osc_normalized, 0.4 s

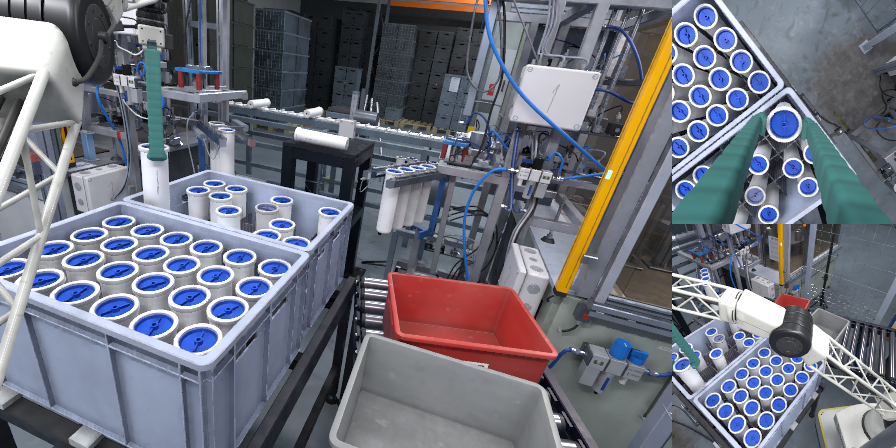R 330 983 236, -4 0 -100, 0 100 0, 77. Camera 314 -148 513, 44 80 -41, 89 -44 11

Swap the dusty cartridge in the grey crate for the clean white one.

[0.017, 0.001, -0.185, 0.008, 0.026, -0.001, 0.31]
